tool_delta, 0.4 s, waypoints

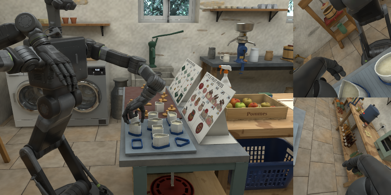R -296 225 823, 0 100 0, 89 0 -45, 96, tips 15 -12 123, 21 106 124, 4 106 125, -13 107 122, -28 104 102. L -58 497 1124, 1 100 0, 99 -1 10, 54, tips 15 -12 125, 24 -81 125, 6 -81 125, -10 -40 63, -21 -39 57. Base. Camera 587, 0 32 95, 100 0 0

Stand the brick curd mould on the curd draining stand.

R501500500500500500500 L570525474500501461501t500500500i500500500m500500500r500500502l500500503 B500500500
